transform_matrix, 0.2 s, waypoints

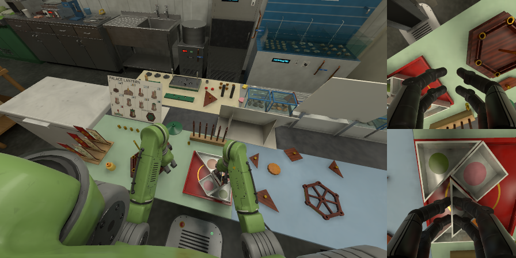R 392 -72 929, 0 2 -100, 0 100 2, 0, tips 18 -6 145, 18 7 146, -18 7 146, -18 -6 146. L 333 209 1021, 0 0 -100, 51 86 0, 16, tips 19 16 147, 18 -16 146, -18 -16 146, -18 16 146. Base. Camera 104 18 1660, 59 15 -79, 24 -97 0
right matrix: -1.000 -0.001 -0.005 0.392 -0.001 1.000 0.023 -0.072 0.005 0.023 -1.000 0.929; gripper: 0.000; thumb: 0.018 -0.006 0.145; index: 0.018 0.007 0.146; middle: -0.018 0.007 0.146; ring: -0.018 -0.006 0.146
left matrix: -0.863 0.506 0.003 0.333 0.506 0.863 -0.003 0.209 -0.004 -0.001 -1.000 1.021; gripper: 0.016; thumb: 0.019 0.016 0.147; index: 0.018 -0.016 0.146; middle: -0.018 -0.016 0.146; ring: -0.018 0.016 0.146
base: 0.000 0.000 0.000

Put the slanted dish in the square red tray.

right matrix: -1.000 -0.001 -0.004 0.392 -0.001 1.000 0.024 -0.072 0.004 0.024 -1.000 0.917; thumb: 0.018 0.022 0.126; index: 0.018 -0.036 0.112; middle: -0.018 -0.034 0.113; ring: -0.018 0.036 0.113
left thumb: 0.019 0.016 0.146; middle: -0.018 -0.017 0.146
